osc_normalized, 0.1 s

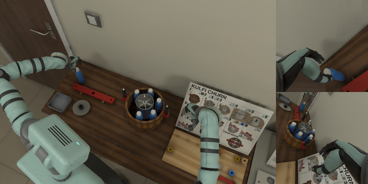R 578 -223 280, 0 1 -100, 56 83 1, 40, tips 12 13 105, 17 65 105, 3 65 105. L 493 484 185, 0 0 -100, -95 -32 0, 48, tips 13 -9 105, 18 -70 105, 4 -70 105. Base. Camera 64 -359 1352, 38 33 -86, 61 -79 -4

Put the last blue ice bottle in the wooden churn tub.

[0.012, -0.037, 0.017, -0.002, -0.001, 0.040, 0.01, 0.000, 0.000, 0.000, 0.000, 0.000, 0.000, 0.000, 0.000, 0.000, 0.007, 0.046, -0.025, -0.002, -0.004, 0.070, -0.21, 0.000, 0.000, 0.000, 0.000, 0.000, 0.000, 0.000, 0.000, 0.000, 0.000, 0.000, 0.000]
